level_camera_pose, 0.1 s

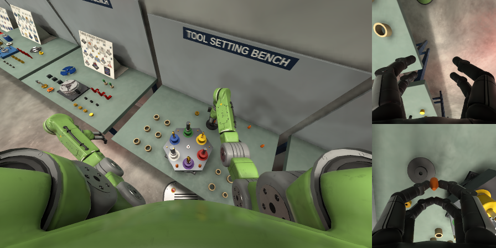R 189 740 450, 0 100 0, -19 0 -98, 11, tips 18 -13 145, 18 14 145, -18 5 142, -18 -5 142. L -534 707 258, 0 100 0, -71 0 -71, 71, tips 18 43 146, 18 -43 147, -18 -43 147, -18 43 147. Base. Head 0 60. Camera 867, 0 87 50, 100 0 0
R547685362500600500481500402011t500500500i500500500m500500500r500500500 L367677315500600500429500429071t500500500i500500500m500500500r500500500 B500500500 E500500

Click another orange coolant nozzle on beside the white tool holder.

R547685362500600500481500402000t499523489i502467482m500476485r500522486 L367677314500600500429500429071
